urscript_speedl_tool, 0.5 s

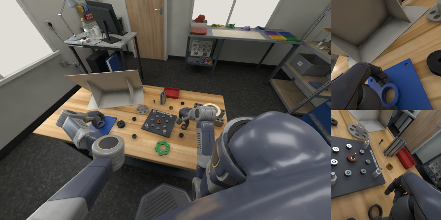R 109 576 392, 1 100 0, -37 0 93, 32, tips 14 14 125, 14 78 126, 7 44 68, -10 40 59, -22 40 53. L -419 615 406, 0 100 0, 3 0 -100, 45, tips 15 -15 124, 24 -74 125, 7 -75 125, -10 -43 56, -22 -42 51. Base. Head -30 50. Camera 1437, 0 76 65, 100 0 0

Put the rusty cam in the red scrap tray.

speedl(in_tool([0.185, 0.116, -0.041, 0.00, 0.01, -0.18]), a=5) # right
rq_move(176) # right
set_thumb([0.000, 0.000, 0.000]) # right
set_index([0.002, -0.004, 0.000]) # right
set_middle([0.000, -0.002, 0.011]) # right
set_ring([0.001, -0.001, 0.003]) # right
set_little([0.001, -0.002, 0.010]) # right
speedl(in_tool([0.000, 0.000, 0.000, 0.00, 0.00, 0.00]), a=5) # left
rq_move(176) # left
set_thumb([0.000, 0.000, 0.000]) # left
set_index([0.000, 0.000, 0.000]) # left
set_middle([0.000, 0.000, 0.000]) # left
set_ring([0.000, 0.000, 0.000]) # left
set_little([0.000, 0.000, 0.000]) # left
set_base([0.000, 0.000, 0.000])
set_head([0.00, 0.00])
